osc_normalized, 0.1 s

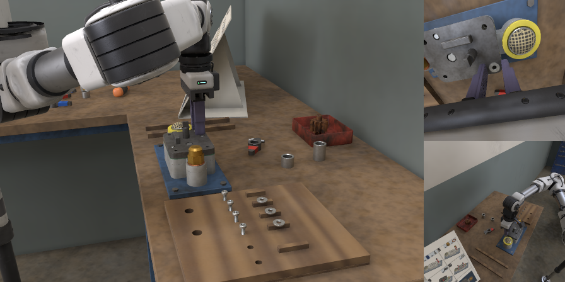R 572 48 75, 0 0 -100, 1 100 0, 25. Base. Camera 400 -822 383, 21 91 -36, 97 -24 -3

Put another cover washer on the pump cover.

[0.000, 0.000, 0.019, 0.000, 0.000, 0.000, 0.42, 0.000, 0.000, 0.000]
